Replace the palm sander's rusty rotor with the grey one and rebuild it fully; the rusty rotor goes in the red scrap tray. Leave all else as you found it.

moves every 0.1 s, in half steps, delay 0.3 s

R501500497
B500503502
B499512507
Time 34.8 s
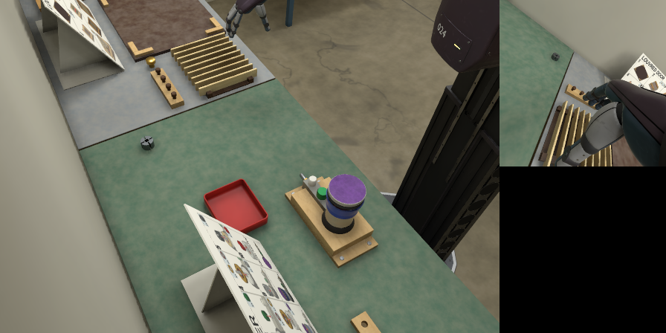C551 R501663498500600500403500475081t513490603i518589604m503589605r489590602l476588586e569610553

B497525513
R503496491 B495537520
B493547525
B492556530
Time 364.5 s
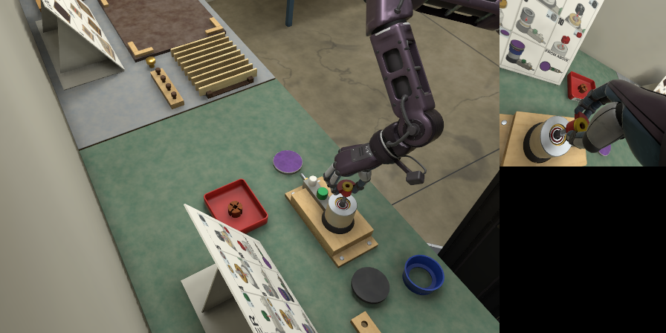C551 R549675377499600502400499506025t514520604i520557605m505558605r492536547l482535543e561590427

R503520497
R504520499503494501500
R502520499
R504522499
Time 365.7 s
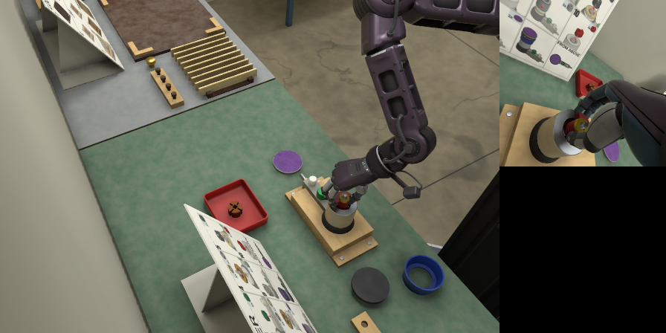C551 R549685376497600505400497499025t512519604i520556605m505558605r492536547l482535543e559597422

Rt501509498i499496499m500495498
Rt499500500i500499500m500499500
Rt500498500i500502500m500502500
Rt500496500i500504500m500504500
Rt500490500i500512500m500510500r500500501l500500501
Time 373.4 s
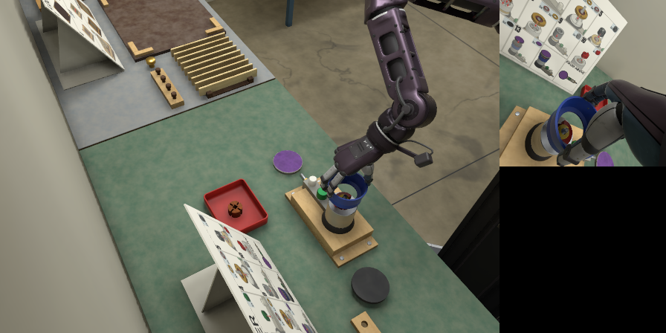C551 R550675376501600501403501475071t513495605i520579606m505579605r491535547l482535543e563595439

R504524499e498524501
R504514499
R504510499
R504506499t500530501i499485501r500501500
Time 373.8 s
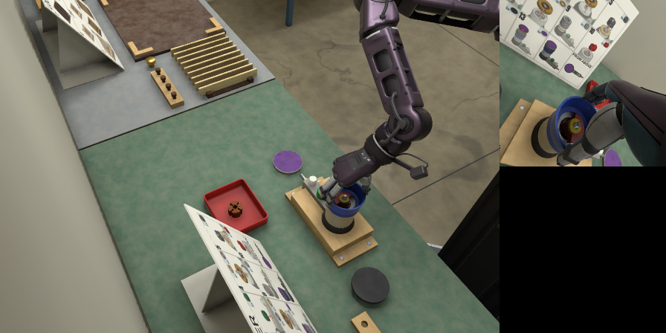C551 R550682376501600502403502475071t513495605i520579606m505579605r491535547l482535543e562603439

hold
hold
R504504499
hold
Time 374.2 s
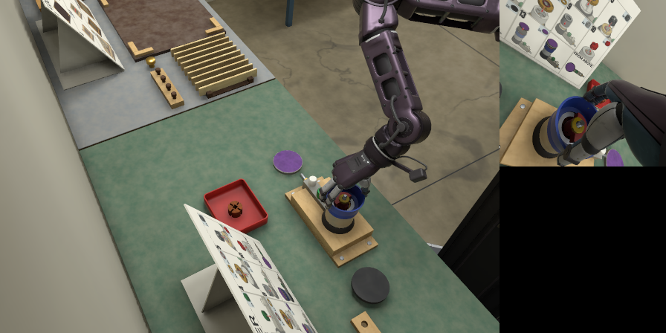C551 R550683376501600502403501475071t512495605i520579606m505579605r491536547l482535543e562603438

R504500499
R504496499
R504492499
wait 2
R504496499
R504498499t501522502i498488501m500486499
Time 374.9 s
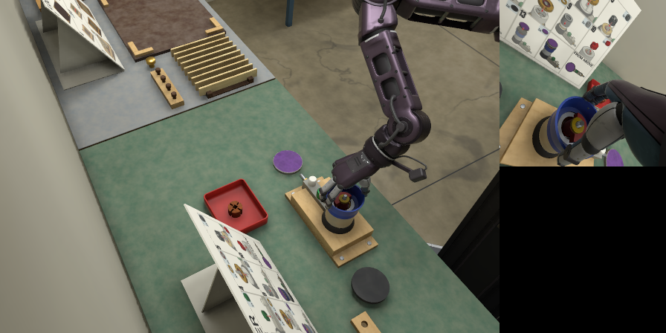C551 R550683376501600502403502475071t512495605i520579606m505579605r491536547l482535543e562603438

Rt500507501i499496500m500495500
Rt500499500i500501500m500501500
Rt500497499i500503500m500503500
Rt500497499m500504500
Ri500502500
Rt500500501
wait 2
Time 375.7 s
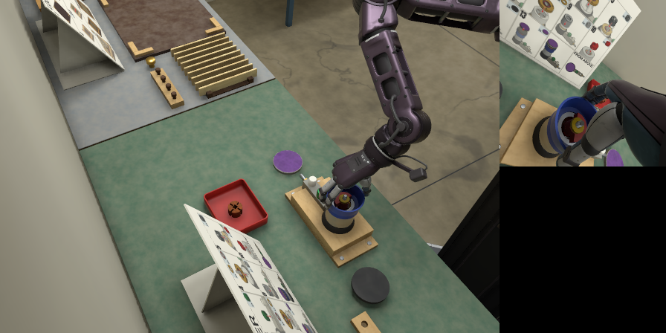C551 R551682376501600502403501475078t512492604i520583605m505583606r491536547l482535543e562603438

hold
R501494497t500499500i500504500m500505500r500500501l500500501
R504472492500494500500t501498500i500504499r500500503l500499503
R506448486500488500500r500499503l501497503
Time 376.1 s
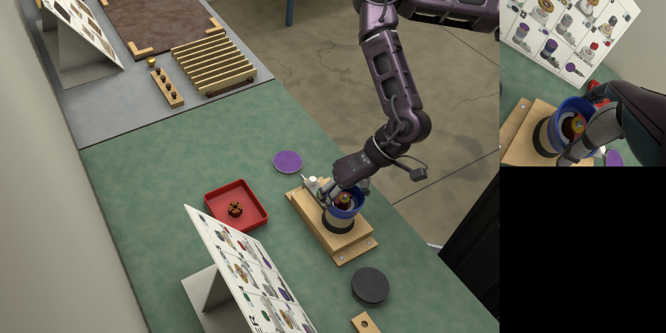C551 R551682376501600502403501475080t512491604i520584605m505584606r491536547l482535543e562603438

R511454475500476500500i500502500r500498505l500499503
R514478466500466500500r500499504l500500503e502498506
R517496461500460500500l500500503e500518506
R514500460500460500500r500500502l500500501e499524504
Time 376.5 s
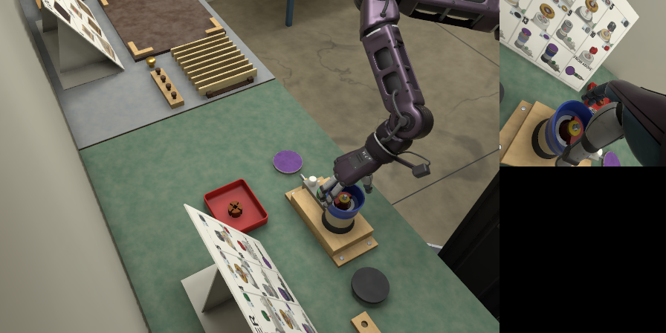C551 R551676375501600502405501470081t513490603i520588604m505589606r492535550l482533546e562599440

R516500457500458500500l500500501
R516500457500458500500r500500501l501500501
R516498459499458498500r500500501
R516498459497460499500
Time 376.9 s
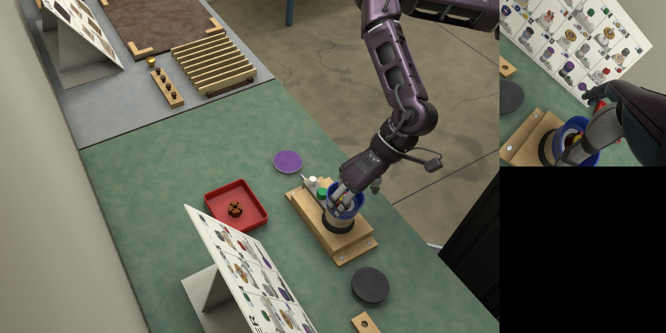C551 R553675368500600502415502447081t513490603i520589604m505589606r492534554l481533548e562602439

R516498459498460501500l500500501
R516500459498460501500
R515500462500458500500
R513502462500460500500e495496478
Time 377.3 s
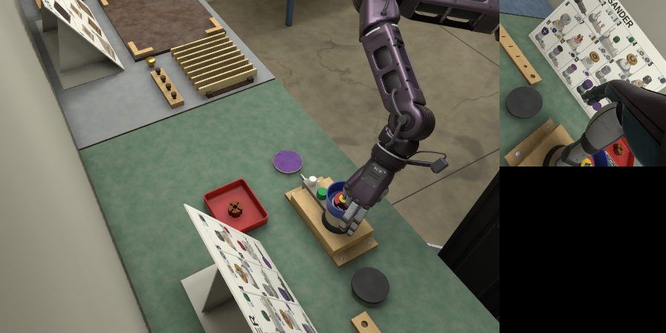C551 R556675361501600502431502428081t513490603i520589604m505589606r492534555l482533549e561601437

R514504464500460500500e495500478
R516508465499458498500e495502478
R513508469499458498500e496502480
R514510470498458501500e496502476
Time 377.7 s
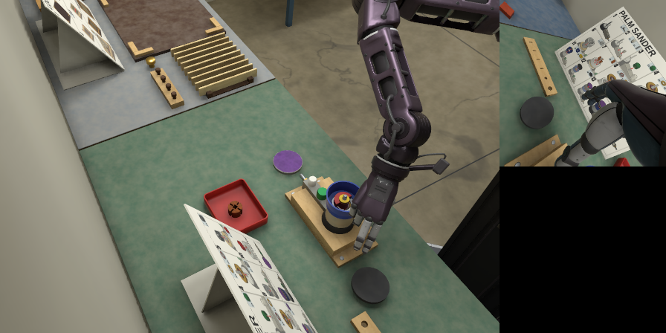C551 R558675353500600502453502412081t513490603i520589604m505589606r492534555l482533550e560600432

R512512471498460501500e496502474
R510516474500460500500e496504468
R510524474500460500500e496508468
R510532474500458500500e497520463
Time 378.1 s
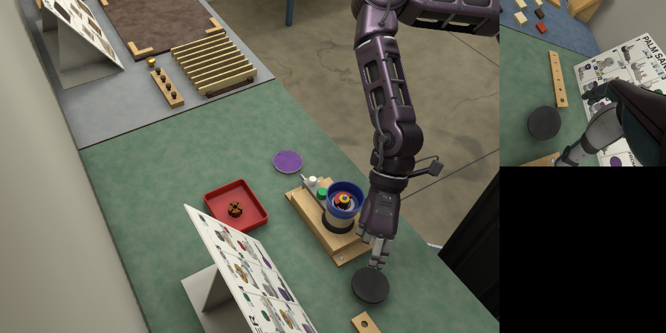C551 R561677347500600501482501402081t513490603i520589604m505589606r492534555l482533550e559600426

R511542475498458501500e497544470
R510550478498458501500
R508560485498458501500
R506566492498458501500
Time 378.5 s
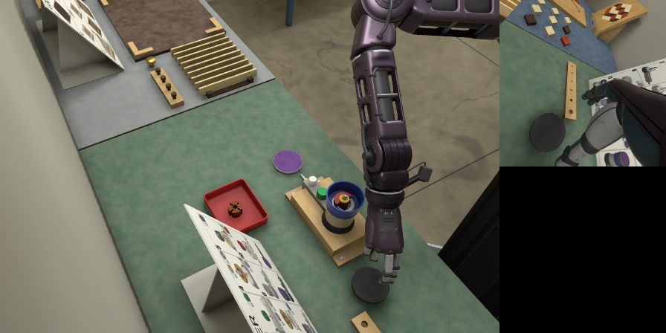C551 R562682342500600501509501400081t513490603i520589604m505589606r492534555l482533550e558604419

R505572496498458501500
R506570498498460501500
R504548499500474500500
hold
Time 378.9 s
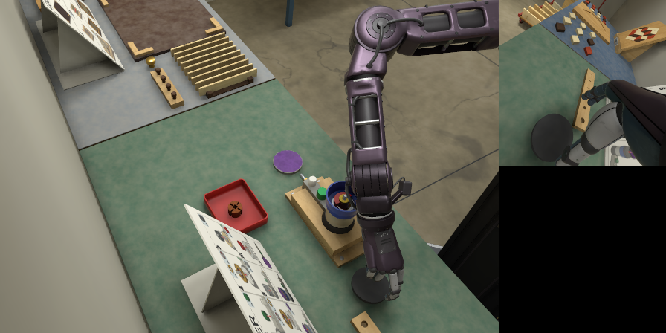C551 R563694339500600500535500406081t513490603i520589604m505589606r492534555l482533550e560620417

R502502499
hold
hold
R499516503
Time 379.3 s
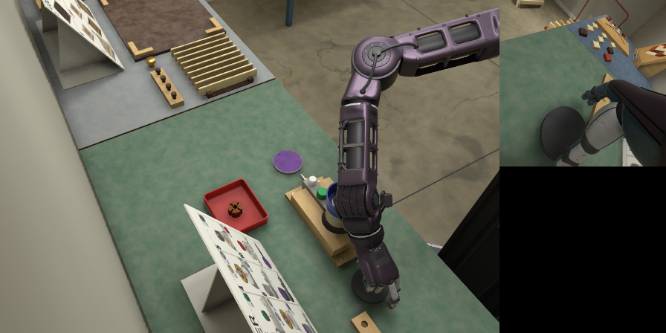C551 R563702339500600500549500413081t513490603i520589604m505589606r492534555l482533550e561627415

R497530505
R497536505
R501530502
R502518499
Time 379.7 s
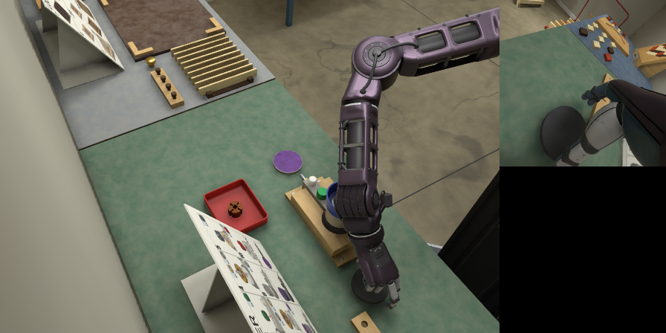C551 R563703339500600500549500413081t513490603i520589604m505589606r492534555l482533550e561627415

hold
hold
Rt500504501i499494501m500496500
Ri499493501
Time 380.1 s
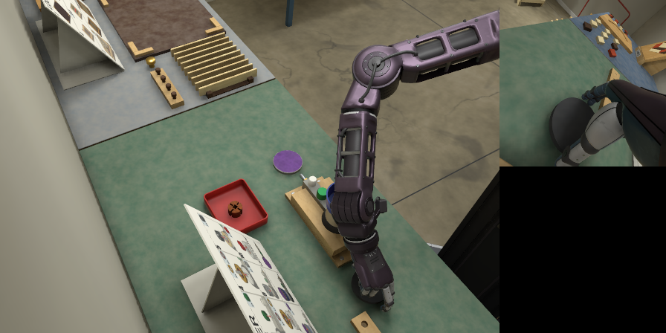C551 R563709340500600500549500413081t513490603i520589604m505589606r492534555l482533550e563632414

Rt500504501i500494501m500496500
Rt500506500i500495500m500496500
Rt500503501i500496500m500496500
Rt499500500i500501500m501496500
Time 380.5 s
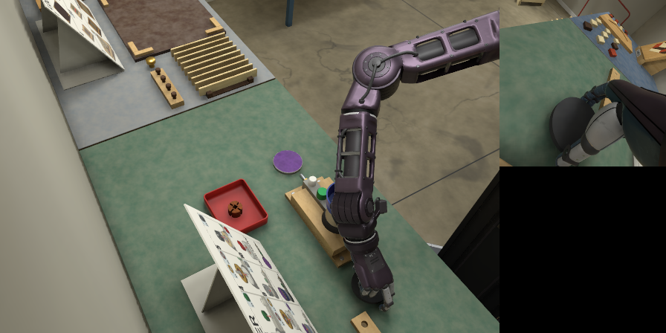C551 R563709340500600500549500413079t513493604i520583605m505586605r492534555l482533550e563632414

Rm501495500
Rt500501500
Rt500505501i500498500m500499500
Rt500514503i500493501m499495500r500500499l500500498
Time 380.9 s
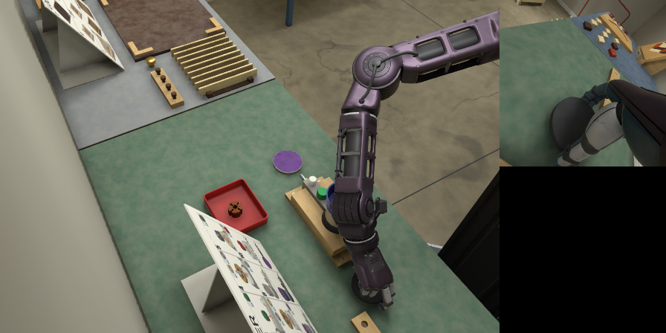C551 R563709340500600500549500413075t513494604i520582605m505581605r492534555l482533550e563632414

Rt501523502i499489501m499491499r500500497
Rt501525502i499489501m500488499l501500498
Ri499489501r500500498l501501498
Rt500523501i499488501r500500498
Rr500500498l500500498
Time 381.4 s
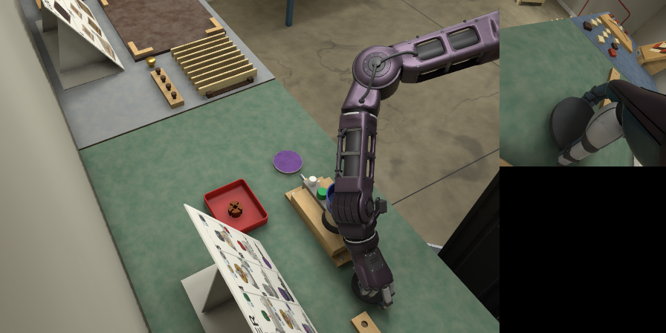C551 R563709340500600500549500413071t513496605i520581606m505580605r492534553l482533548e563632414

Rr500500498l500500498
R502492499
R502482499500498500500r500500498l500500498
R502456499501492502500
R502426499501484502500
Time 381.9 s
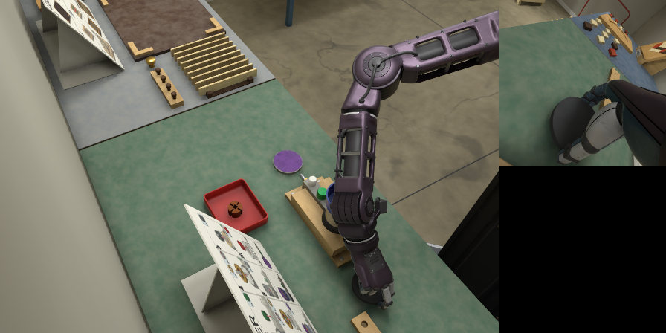C551 R563709340500600500549500413071t513497605i520581606m505580605r492534550l482534546e563632414

R502398499500478500500r500501498l500501499
R502386499500474500500e486440509
R501382504500472500500e487436506
R499384511500470500500e491438511
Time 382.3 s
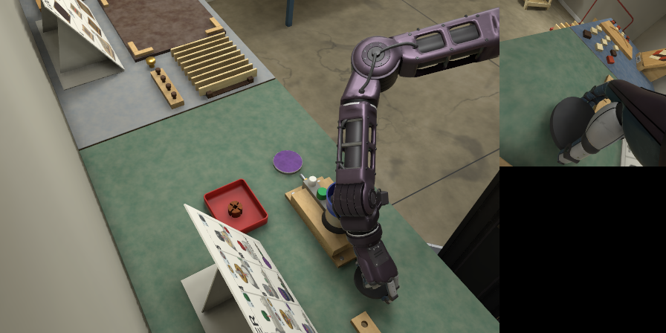C551 R562699340499600500554501416071t513497605i520581606m505580605r492534549l482534544e561628415

R494398527499468498500e494454514
R489422544501464497500t500522501r500501500e497470522
R482452561502460499500e500484527
R478476574502460499500e502494533
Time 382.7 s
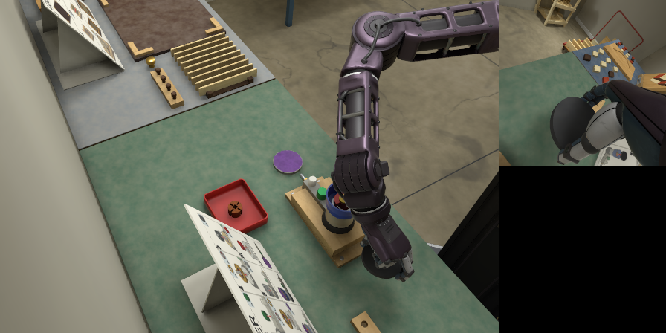C551 R562677341499600499569500428071t513497605i520581606m505580605r492535547l482535543e559616417

R472488584500460500500e501484535
R472498591502460499500e502474533
R469498592502458499500e501462529
R470496591502458499500
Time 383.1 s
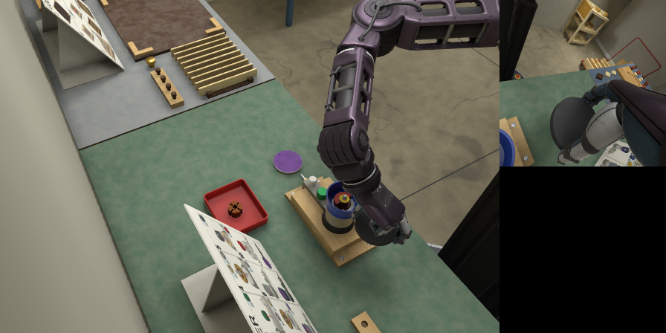C551 R558669353499600499585500447071t513497605i520580606m505580605r492536547l482535543e559612423

R475512579500466500500
R484526555500476500500
R491532530503488501500
R499520511503494501500
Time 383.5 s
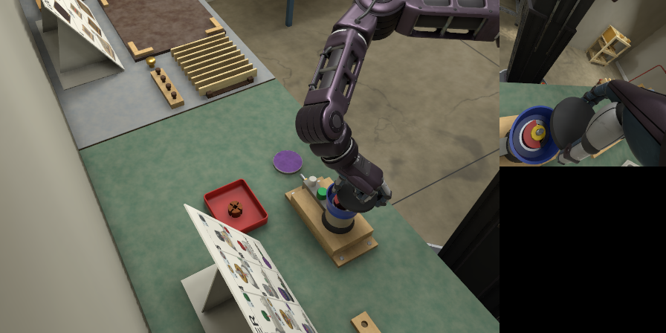C551 R552669371499600499596500472071t513497605i520580606m505580605r492536547l482535543e559607429

hold
hold
hold
hold
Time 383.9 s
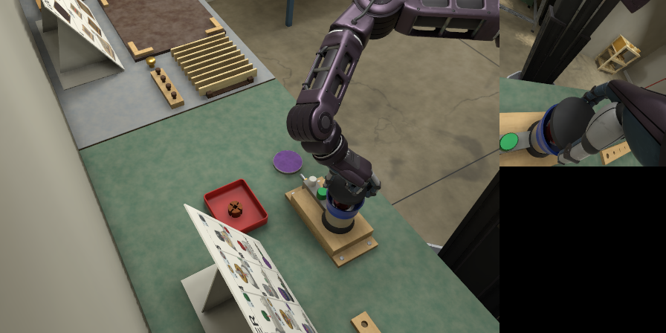C551 R550673376499600499598501480071t513497605i520580606m505580605r492536547l482535543e560607430

R502506499e498490494
R504512499502502499500e497490490
R504514499e497492490
R504512499e498498494
R502510499e499500496
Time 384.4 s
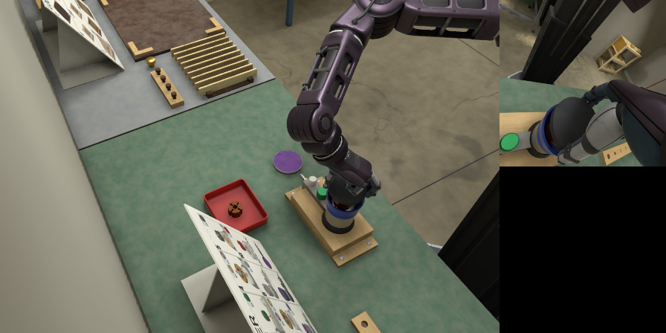C551 R550675377499600500598501480071t513497605i520580606m505580605r492536547l482535543e559606429

R502510499e499504498
Re500504500
hold
hold
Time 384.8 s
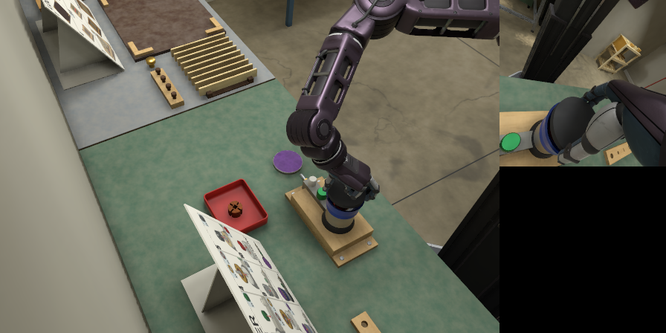C551 R550677377500600500598500479071t513497605i520581606m505580605r492536547l482535543e559606428

hold
R502504499500542500500t501520502i499489501e505498534
R502504499500584500500
R502504499500612500500t501519502i499490501m500489500
R503504501500616500500t501519502m499490500
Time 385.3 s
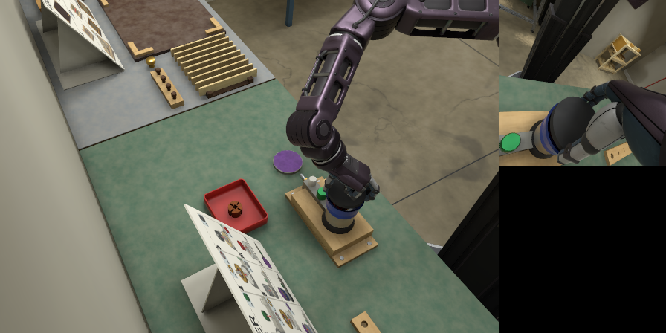C551 R550677377500600500598500479071t513497605i520580606m505580605r492536547l482535543e559606428

R502504499500616500500t501518502
R502504499501614502500m500490500e533490578
R502504499498598501500
R502504499498580501500
